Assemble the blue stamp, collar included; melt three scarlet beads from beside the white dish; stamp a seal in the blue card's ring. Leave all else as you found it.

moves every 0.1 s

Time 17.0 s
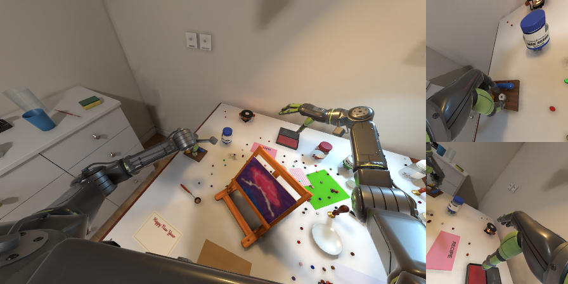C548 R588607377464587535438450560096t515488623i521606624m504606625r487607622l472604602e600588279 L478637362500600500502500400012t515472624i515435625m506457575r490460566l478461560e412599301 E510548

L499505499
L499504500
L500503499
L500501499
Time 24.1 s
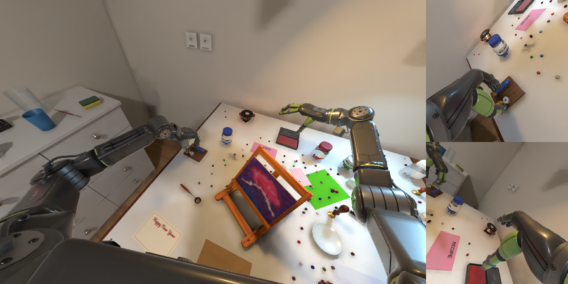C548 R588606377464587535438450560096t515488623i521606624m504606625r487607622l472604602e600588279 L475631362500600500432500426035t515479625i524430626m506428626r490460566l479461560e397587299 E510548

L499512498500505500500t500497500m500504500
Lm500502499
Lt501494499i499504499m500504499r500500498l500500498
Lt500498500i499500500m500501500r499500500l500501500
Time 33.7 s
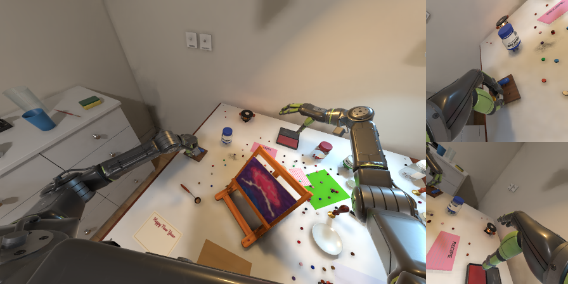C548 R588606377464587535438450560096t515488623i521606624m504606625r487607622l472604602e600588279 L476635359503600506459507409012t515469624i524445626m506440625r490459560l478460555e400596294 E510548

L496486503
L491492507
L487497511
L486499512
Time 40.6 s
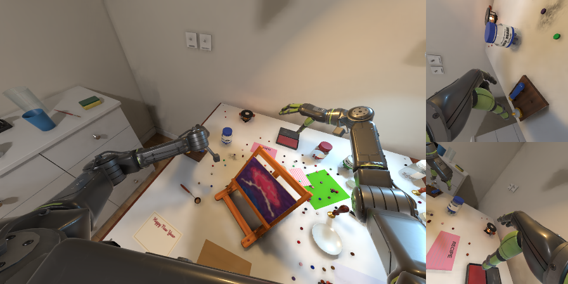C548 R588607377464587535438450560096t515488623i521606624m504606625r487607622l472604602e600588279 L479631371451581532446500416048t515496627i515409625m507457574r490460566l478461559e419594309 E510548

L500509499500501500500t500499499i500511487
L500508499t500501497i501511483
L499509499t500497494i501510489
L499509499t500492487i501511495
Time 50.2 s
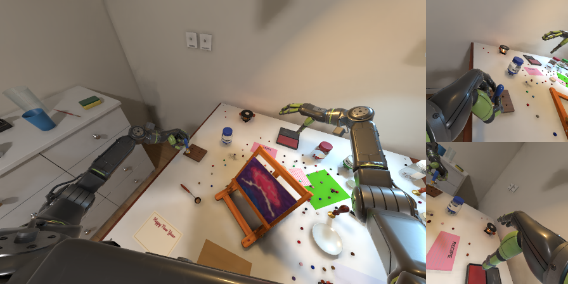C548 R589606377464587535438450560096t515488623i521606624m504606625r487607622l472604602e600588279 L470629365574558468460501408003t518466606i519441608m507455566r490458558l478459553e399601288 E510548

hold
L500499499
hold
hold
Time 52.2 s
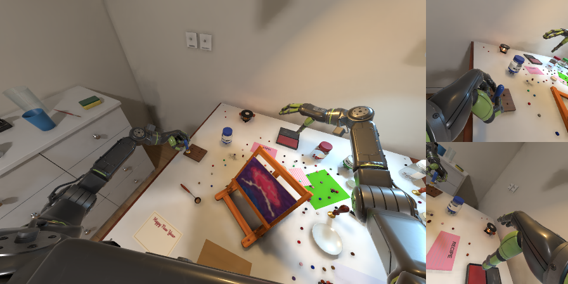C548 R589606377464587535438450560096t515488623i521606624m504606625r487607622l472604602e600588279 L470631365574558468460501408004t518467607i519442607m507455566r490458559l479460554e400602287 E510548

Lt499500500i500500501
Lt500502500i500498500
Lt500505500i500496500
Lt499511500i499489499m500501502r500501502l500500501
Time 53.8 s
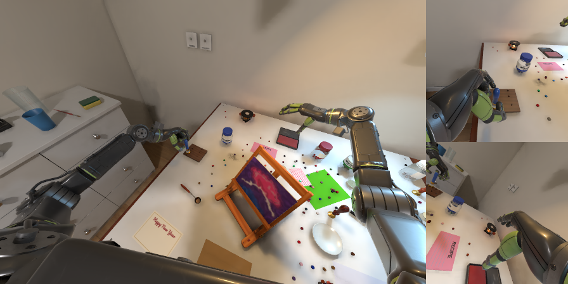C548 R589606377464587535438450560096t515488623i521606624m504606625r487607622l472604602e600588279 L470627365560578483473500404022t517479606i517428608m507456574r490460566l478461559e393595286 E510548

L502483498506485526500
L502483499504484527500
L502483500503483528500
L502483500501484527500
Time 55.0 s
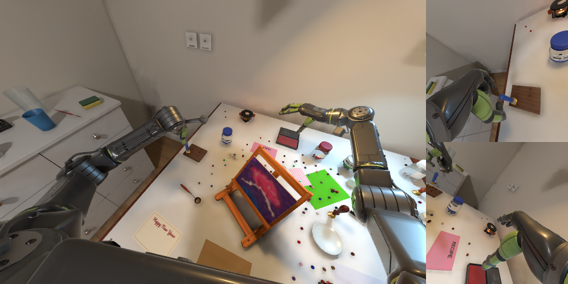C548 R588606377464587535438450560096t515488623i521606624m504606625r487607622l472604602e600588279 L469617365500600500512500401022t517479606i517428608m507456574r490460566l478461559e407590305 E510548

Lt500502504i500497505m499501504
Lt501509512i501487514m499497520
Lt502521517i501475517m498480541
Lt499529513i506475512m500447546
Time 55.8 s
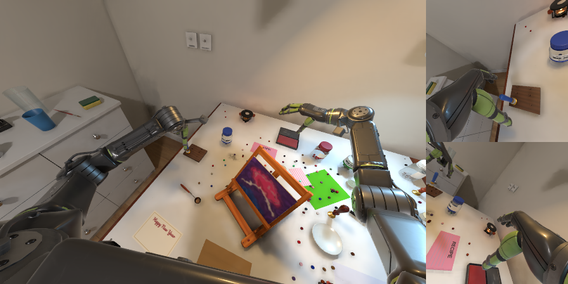C548 R588606377464587535438450560096t515488623i521606624m504606625r487607622l472604602e600588279 L469617365500600499512499401096t516511623i524394624m506396626r490460566l478461559e407590305 E510548

Lt499496501i500504501m500502499
L500501499t500488501i500512501m500511500
L499504498t500485501i500512501m500512500
L499506498t500488500i500508499m500512500
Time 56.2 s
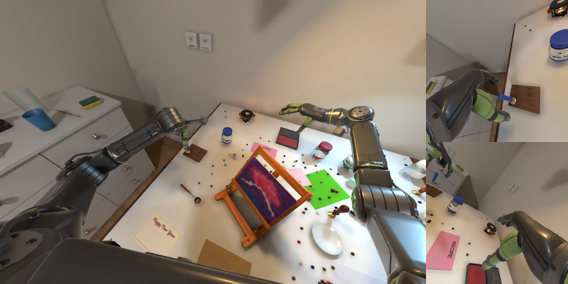C548 R588606377464587535438450560096t515488623i521606624m504606625r487607622l472604602e600588279 L469619365500600499512499401078t515499625i524407626m506405625r490460566l478461559e407590304 E510548

L500506499t500490500i500508499m500512500
L500506499t500488500i500510500m500512500
L500506498501500500500t500487500i500512500m500512500
L499506498t500490500i500512500m500512500
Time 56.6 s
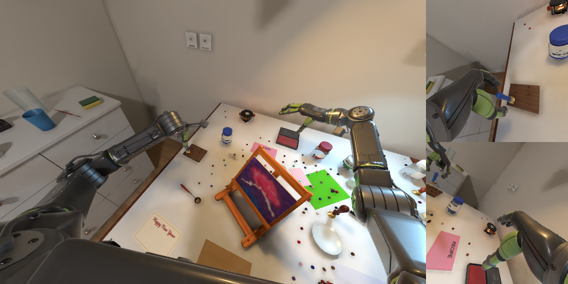C548 R588606377464587535438450560096t515488623i521606624m504606625r487607622l472604602e600588279 L469621365500600500512500401055t515487625i524417626m506418625r490460566l478461559e407592303 E510548

L499506499t500491500i500512500m500512500
L499504499t500491500i500512500m500511500
L500501499t500492500i500505500m500505500
Lt500496500i500505500m500503500
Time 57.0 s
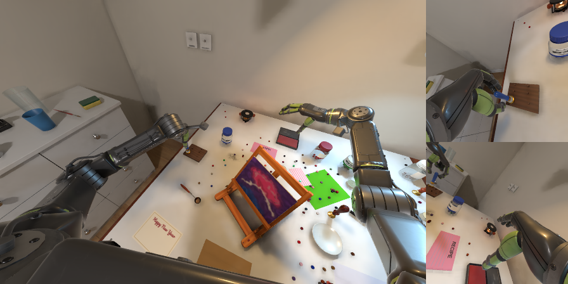C548 R588606377464587535438450560096t515488623i521606624m504606625r487607622l472604602e600588279 L469623364500600500512500401030t515475625i524430626m506431625r490460566l478461559e406592302 E510548

Li500502500
Lt500498500i500503500m500503500
Lt500495500i500506500m500505500
Lt500494500m500505500
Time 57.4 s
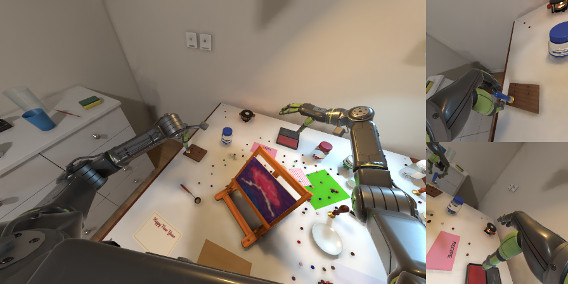C548 R588606377464587535438450560096t515488623i521606624m504606625r487607622l472604602e600588279 L469623365500600500512500401025t515473625i524434626m506434626r490460566l478461559e406592302 E510548

Lt500494500i500506500m500505500
Lt500494500i500506500m500505500
Lt500494500i500506500m501505500
Lt500494500i500506500m501505500
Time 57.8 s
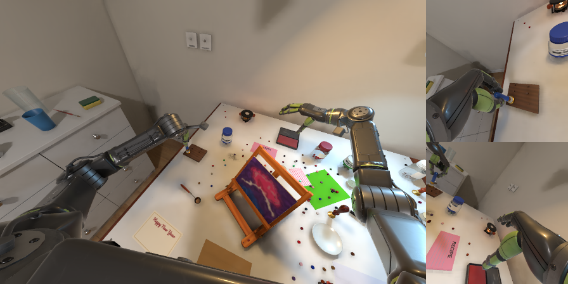C548 R588606377464587535438450560096t515488623i521606624m504606625r487607622l472604602e600588279 L469623365500600500512500401010t515466625i524442626m506441626r490460566l478461559e406592302 E510548

Lt500499500i500503500
Lt500491497i499505498m499504498r500500499
Lt501481492i498509496m499508495r500500497l501500498
Lt503473489i497512495m499511494
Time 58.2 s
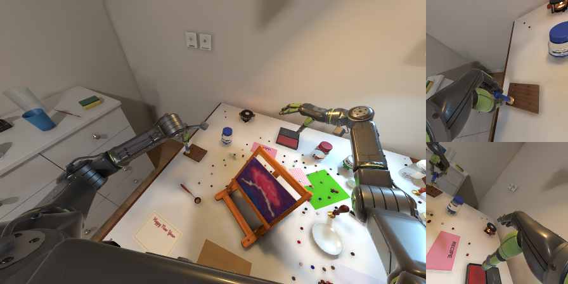C548 R588606377464587535438450560096t515488623i521606624m504606625r487607622l472604602e600588279 L469623364500600500512500401007t515465625i524443626m506442625r490460565l479461559e406592302 E510548

Lr500500497l501500497
Lm499512494r500500497
Lt502477490i498512495l501500498
Li498513495r500500497l500500498
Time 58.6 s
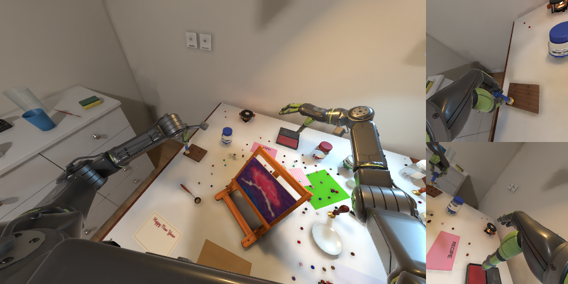C548 R588606377464587535438450560096t515488623i521606624m504606625r487607622l472604602e600588279 L469623364500600500512500401005t516463624i524443626m505442625r490460561l479461555e406592302 E510548

hold
Lt502478491r500500497l500500498
hold
Li497511495r500499498l500499498
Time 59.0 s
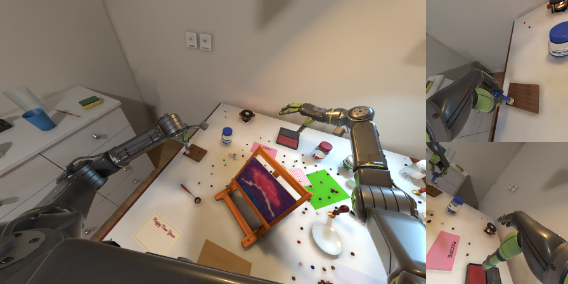C548 R588606377464587535438450560096t515488623i521606624m504606625r487607622l472604602e600588279 L469623364500600500512500401004t516462624i524445625m505442625r490460558l479461553e406592302 E510548

hold
L500500499
L500502498r499499499l500499499
L500502497
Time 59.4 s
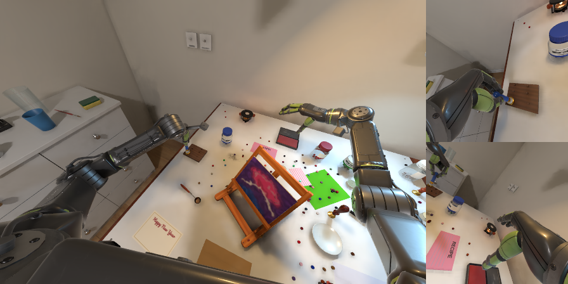C548 R588606377464587535438450560096t515488623i521606624m504606625r487607622l472604602e600588279 L469624364500600501512501401004t516462624i524445625m505442625r490459557l478459552e406593302 E510548

L500501496500501500500
L499502497499515501500m501513494r500499499l500499499
L499502498499534501500
L498503498499545500500
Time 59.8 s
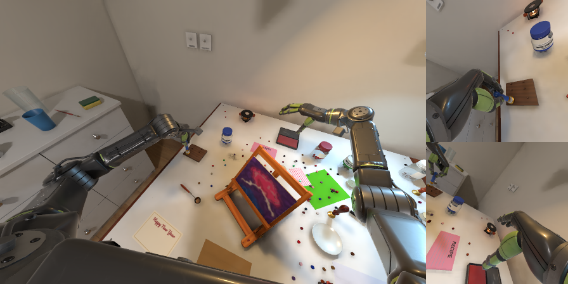C548 R588606377464587535438450560096t515488623i521606624m504606625r487607622l472604602e600588279 L468624364499600500479500402005t517462624i525444625m506442625r490458556l478458551e401590300 E510548

L498503498499547500500t500478491m499512495r500499499
L498503498499547500500
L498503498499547500500m499513494r500499500
L498502499499547500500
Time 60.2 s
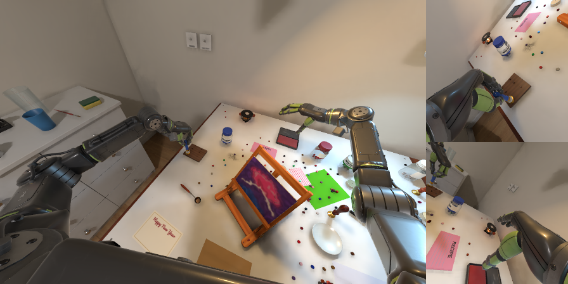C548 R589606377464587535438450560096t515488623i521606624m504606625r487607622l472604602e600588279 L468624364499600501421499438004t516462624i524445625m505442625r490457556l478458551e394583299 E510548

L498503500499547500500
L498503500499547500500
L498503499499547500500
L499504499499548500500
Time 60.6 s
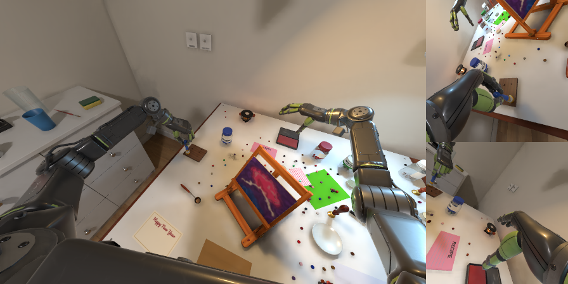C548 R588606377464587535438450560096t515488623i521606624m504606625r487607622l472604602e600588279 L468624365500600501400500503004t516462624i524445625m505442625r490457556l478458551e401582305 E510548

L499504499499548500500
L499504500499547501500
L500504500499547501500
L500503499499539501500
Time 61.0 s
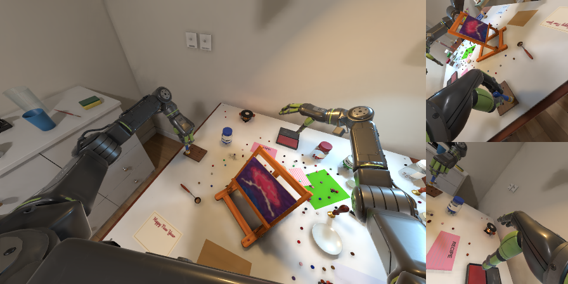C548 R588606377464587535438450560096t515488623i521606624m504606625r487607622l472604602e600588279 L468624365501600501424500565004t516462624i524445625m505442625r490457556l478458551e418578317 E510548

L499503499499521501500
hold
hold
L499499499500500500500
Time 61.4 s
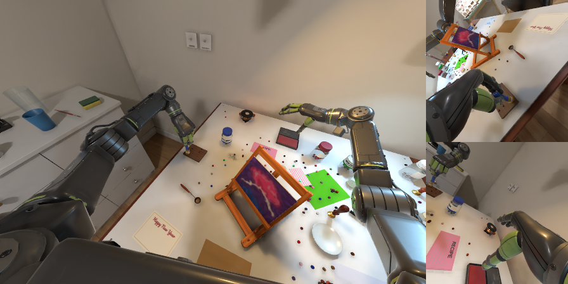C548 R588606377464587535438450560096t515488623i521606624m504606625r487607622l472604602e600588279 L467624365501600500432500573004t516462624i524445625m505442625r490457556l478458551e423576319 E510548

Lt499479491
hold
hold
L500499499
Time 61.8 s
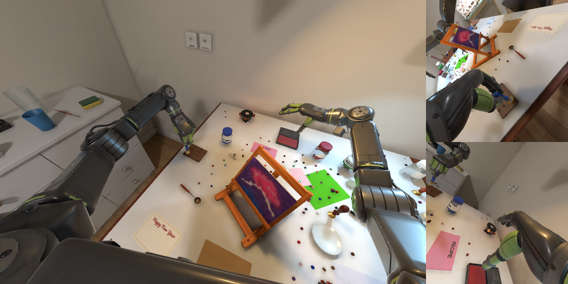C548 R588606377464587535438450560096t515488623i521606624m504606625r487607622l472604602e600588278 L467624365501600500432501573004t516462624i524445625m505442625r490457556l478458551e423576319 E510548

hold
hold
hold
L499499498
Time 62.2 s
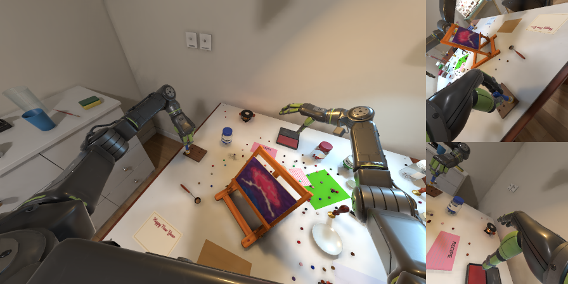C548 R588606377464587535438450560096t515488623i521606624m504606625r487607622l472604602e600588278 L468624365501600500432500573004t515462624i524445625m505442625r490457556l478458551e423576319 E510548

L499500498t500489496i498505498m500507497
L499502498t501500500i500501500m500501500
L499503498500500501500t500502500i500498500m500498500
Lt500504500i500496500m500495500
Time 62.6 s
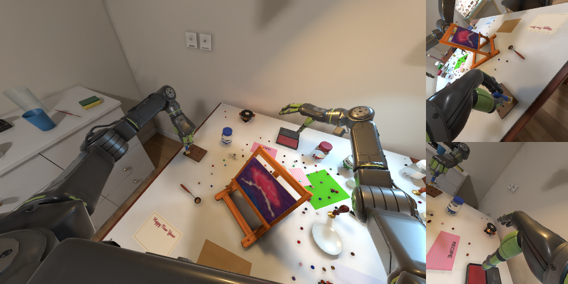C548 R588606377464587535438450560096t515488623i521606624m504606625r487607622l472604602e600588279 L467624365500600500432500573008t516465624i524444625m505440626r490457556l478458551e423577319 E510548

Lt499509500i501489500m500490500r500501502l500501501
Lt499510500i500488500m501490500r500500504l501503503
Lt500507500i500492500m501495500r500501504l500501504
Lt500502500m501500500r500502506l501502504
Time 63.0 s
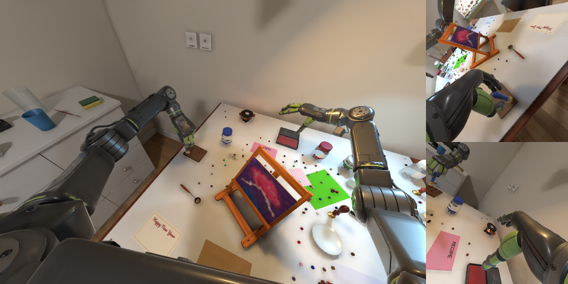C548 R588606377464587535438450560096t515488623i521606624m504606625r487607622l472604602e600588278 L467625365500600500432500573028t515474624i524432625m506431625r490458560l478460554e423577319 E510548

Lm501502500r500502505l501501506
Lr500501504
L500499499500487500500l500500503
L501500498501465501500r500500502
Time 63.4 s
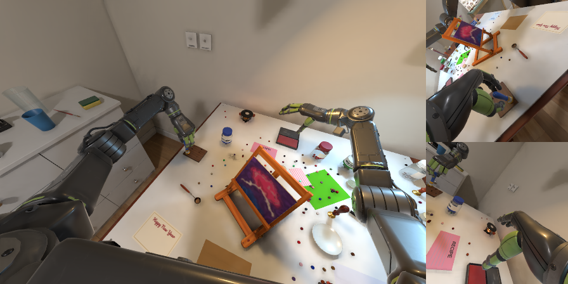C548 R588607377464587535438450560096t515488623i521606624m504606625r487607622l472604602e599588278 L467625365499600500422499562026t515473624i524432625m506432625r490459565l479461559e421578318 E510548

L500500498501450501500
L500499498501445499500
L500498498501445499500e459507470
L501498499501448499500
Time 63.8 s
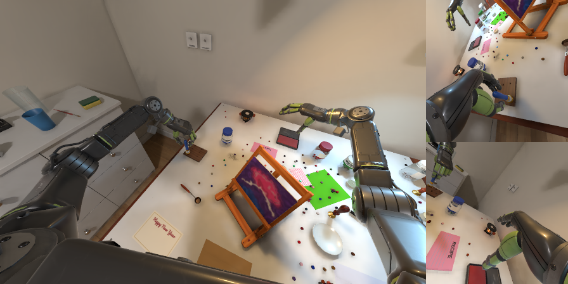C548 R589606377464587535438450560096t515488623i521606624m504606625r487607622l472604602e600588278 L468625364498600500400498497026t515473624i524432625m506432625r490460566l478461559e403583306 E510548

L502498499501451499500
L502499499501452499500e490516480
L501499499501451499500e503529482
L500498499501450499500
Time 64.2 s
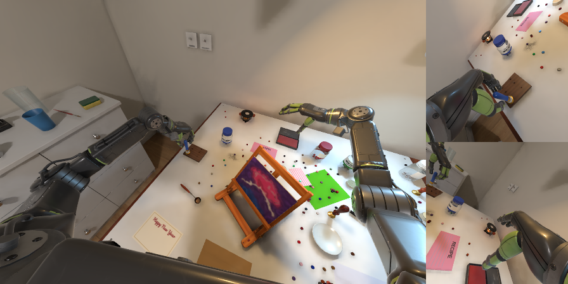C548 R589606377464587535438450560096t515488623i521606624m504606625r487607622l472604602e600588279 L468625364499600499428499431026t515473624i524432625m506432625r490460566l478461559e397589297 E510548

L500498499501449500500
L500498499501447500500
L501499499501446500500
L501498499501461501500
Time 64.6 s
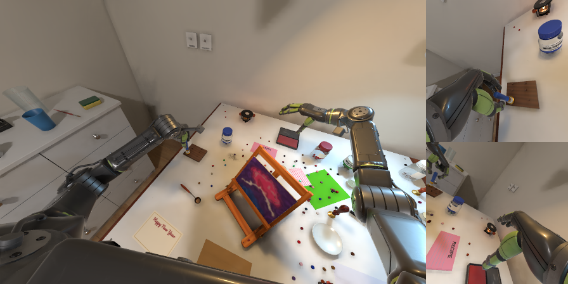C548 R588606377464587535438450560096t515488623i521606624m504606625r487607622l472604602e600588279 L469624364501600500505500400026t515473624i524432625m506432625r490460566l478461559e406597298 E510548

L500498499500483501500
hold
hold
hold
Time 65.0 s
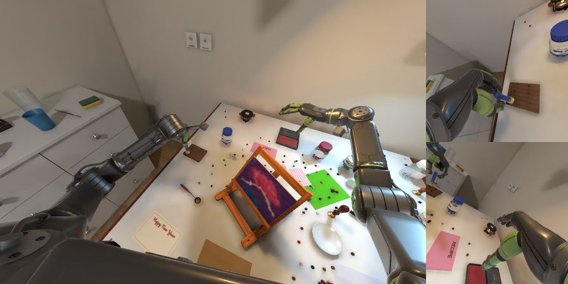C548 R588606377464587535438450560096t515488623i521606624m504606625r487607622l472604602e600588279 L468624365500600500512500401026t515473624i524432625m506432625r490460566l478461559e410599300 E510548

hold
hold
L500500499
hold
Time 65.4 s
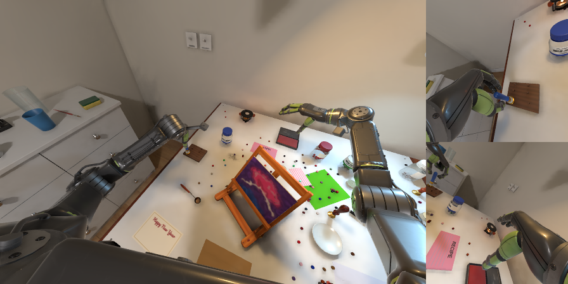C548 R588606377464587535438450560096t515488623i521606624m504606625r487607622l472604602e600588279 L468624364499600500512500401026t515473624i524432625m506432625r490460566l478461559e410599300 E510548

hold
hold
L501498499t500496500i500503500m500505500
L502497500
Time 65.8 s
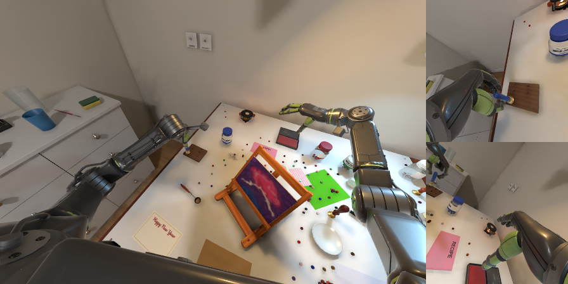C548 R588606377464587535438450560096t515488623i521606624m504606625r487607622l472604602e600588279 L468624364500600500512500401025t515473624i524433625m506433625r490460566l478461559e410599300 E510548

L501497500t500496500i500504501m500505500
Lt500496500i499504500m500506499
Li499504500m500505500
Lt500496500i500506500m500505500
